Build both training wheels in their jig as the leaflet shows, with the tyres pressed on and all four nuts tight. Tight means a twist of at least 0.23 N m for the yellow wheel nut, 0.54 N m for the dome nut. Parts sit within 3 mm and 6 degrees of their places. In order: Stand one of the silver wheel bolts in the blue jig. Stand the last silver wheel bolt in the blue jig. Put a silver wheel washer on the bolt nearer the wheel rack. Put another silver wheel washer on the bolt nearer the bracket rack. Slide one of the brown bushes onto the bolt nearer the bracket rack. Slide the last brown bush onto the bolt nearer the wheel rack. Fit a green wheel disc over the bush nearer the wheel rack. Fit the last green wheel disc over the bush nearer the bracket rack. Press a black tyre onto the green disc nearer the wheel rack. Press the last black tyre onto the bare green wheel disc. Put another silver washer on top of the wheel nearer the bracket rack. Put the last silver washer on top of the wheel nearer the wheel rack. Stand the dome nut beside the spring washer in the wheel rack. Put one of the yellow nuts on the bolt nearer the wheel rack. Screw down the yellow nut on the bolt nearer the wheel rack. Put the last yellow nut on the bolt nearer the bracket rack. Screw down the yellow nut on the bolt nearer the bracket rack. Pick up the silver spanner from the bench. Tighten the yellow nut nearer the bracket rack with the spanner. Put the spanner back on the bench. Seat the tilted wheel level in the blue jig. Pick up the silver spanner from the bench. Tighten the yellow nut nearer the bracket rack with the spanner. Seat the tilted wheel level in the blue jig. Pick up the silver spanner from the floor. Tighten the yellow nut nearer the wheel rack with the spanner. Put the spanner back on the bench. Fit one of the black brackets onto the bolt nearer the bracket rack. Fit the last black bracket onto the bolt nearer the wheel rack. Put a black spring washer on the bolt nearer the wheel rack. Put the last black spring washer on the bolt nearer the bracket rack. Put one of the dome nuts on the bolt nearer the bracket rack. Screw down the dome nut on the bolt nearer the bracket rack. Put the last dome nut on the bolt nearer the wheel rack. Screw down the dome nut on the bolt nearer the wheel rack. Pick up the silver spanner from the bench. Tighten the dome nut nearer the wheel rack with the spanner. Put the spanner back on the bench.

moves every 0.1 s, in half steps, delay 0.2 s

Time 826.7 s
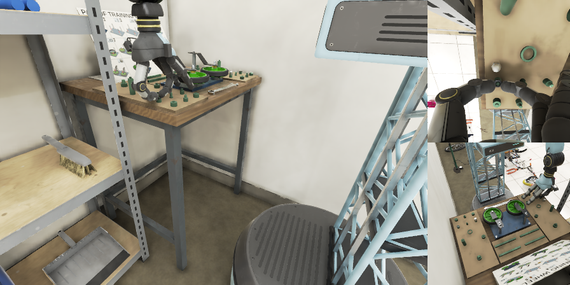C529 R460545406503600504554495584009t500481657i530619661m500514660r470619661e500372376

Ri500492506r500492506
Ri500492505r500492505
Ri500492505r500492505
Ri500493504r500492505
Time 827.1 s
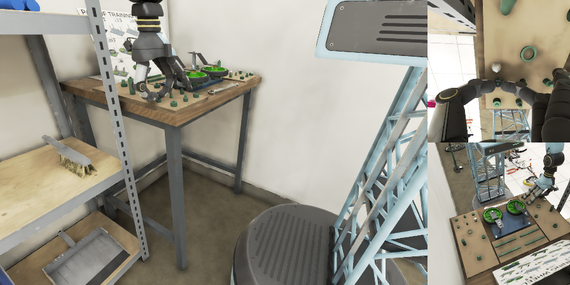C529 R460545406503600504554495584009t500481658i530611668m500514660r470610668e500372376

Ri500493504r500493504
hold
R502496500
R502492500
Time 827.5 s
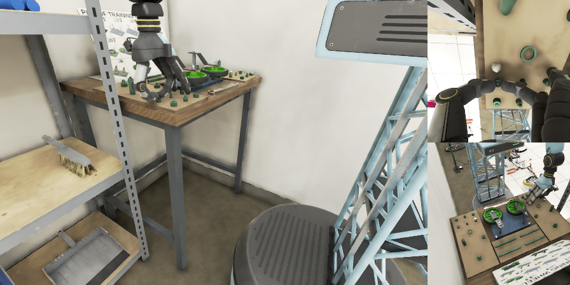C529 R460545406503600504554495584009t500481658i530602673m500514660r470602673e500372376

R500490500
R500490500
R500490500
R500488500
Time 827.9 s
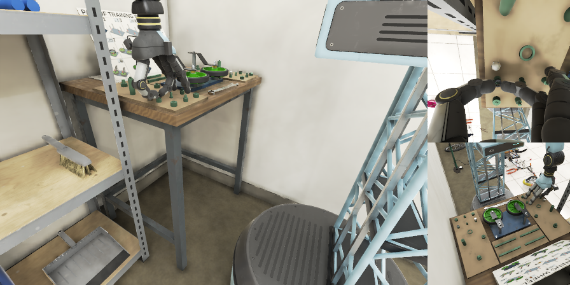C529 R460544406503600504555495584009t500481658i530601673m500514660r470601673e501371376

R500482500
R500474500
R500470500
R500472500
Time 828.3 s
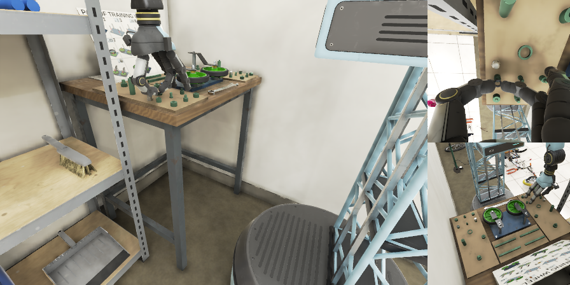C529 R460540406503600504554495584009t500481658i530601673m500514660r470601673e504368375

R500482500
hold
hold
hold
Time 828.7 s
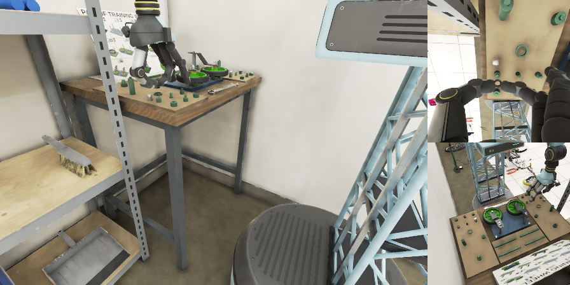C529 R460536406503600504555495584009t500481658i530601673m500514660r470601673e506366374

R502464509
R506432520
R518430544
R531456569
R536472585
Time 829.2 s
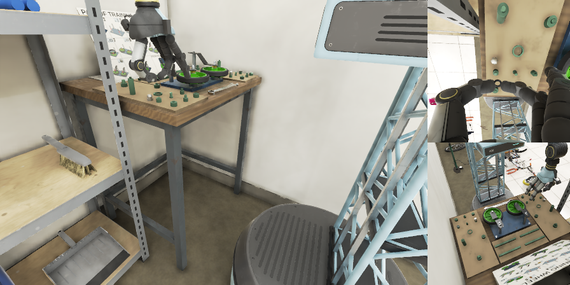C529 R461527409503600504554495584009t500481658i530601673m500514660r470601673e513360374

R539472588
R537482579
R532494572
R533504568
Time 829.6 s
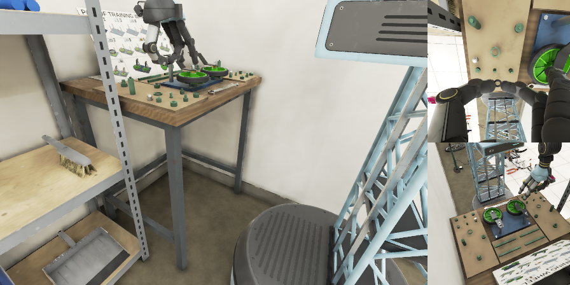C529 R468521425503600504554495584009t500481658i530601673m500514660r470601673e519357383

R535504570
R534502572e511504547
R532502572
R533502570
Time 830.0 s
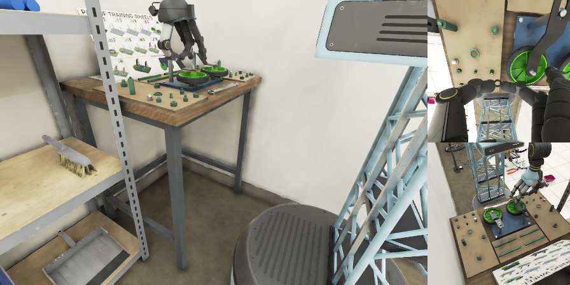C529 R475522439503600504554495584009t500481658i530601673m500514660r470601673e520358391

R530502563
R521506545t500502499i500499500m500494497
R513512525
R506516511
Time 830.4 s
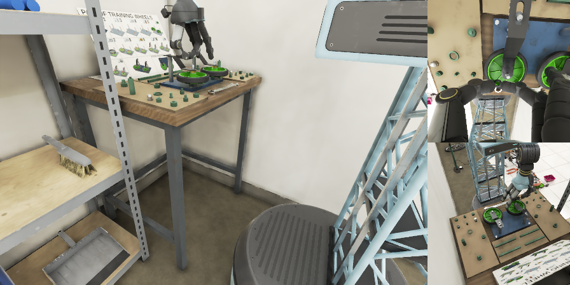C529 R481522453503600504554495584009t500481658i530601673m500514660r470601673e522359399

R504516509
R503512507
R501508504
R500506500
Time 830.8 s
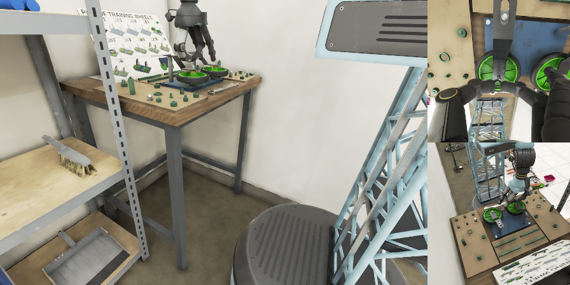C529 R483525456503600504554495584009t500481658i530600673m500513660r470601673e521361402

R500506500
hold
hold
hold
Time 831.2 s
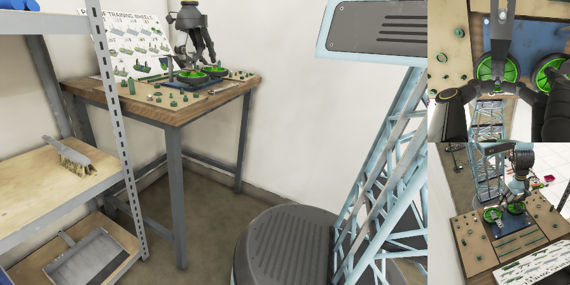C529 R483526456503600504554495584009t500481658i530600673m500513660r470601673e520361402

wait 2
R502502498
hold
R502504500
R502504500
hold
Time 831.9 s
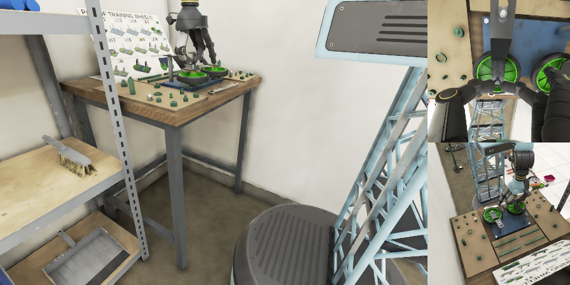C529 R483527456503600504554495584009t500481658i530600673m500513660r470601673e520361402

hold
R500500500
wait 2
R500502500
hold
R500504500
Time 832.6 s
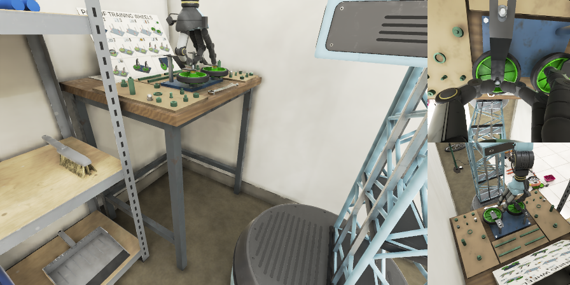C529 R483527456503600504554495584009t500481658i530600673m500513660r470601673e520362403

R500504500
R500506500
R500504500t500503499
R500504500
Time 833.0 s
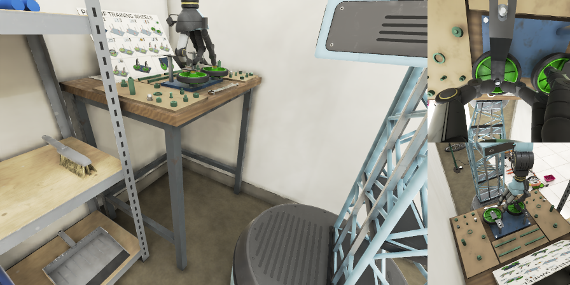C529 R483528456503600504555495584008t500481658i530600673m500513659r470601673e519362403

hold
hold
hold
hold
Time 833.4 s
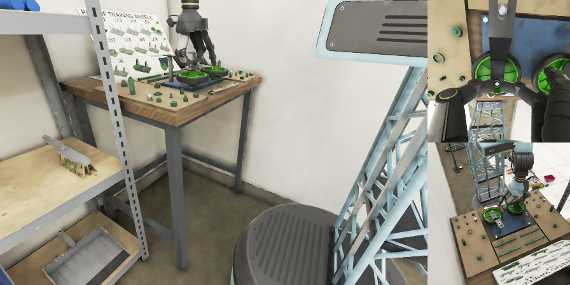C529 R483529456503600504555495584008t500481658i530600673m500512659r470601673e519363403

Rt500502499m500497499
Rt500501500m500499500
Rt500499500m500501500
hold
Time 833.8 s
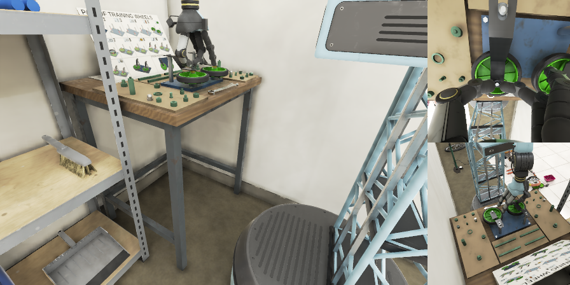C529 R483529456503600504555495584008t500481658i530600673m500512659r470601673e519363403

Rt500498500m500501500
Rt500498500m500502500
Rt500496500m500504500
Rt500494500i500508496m500509500r500508496
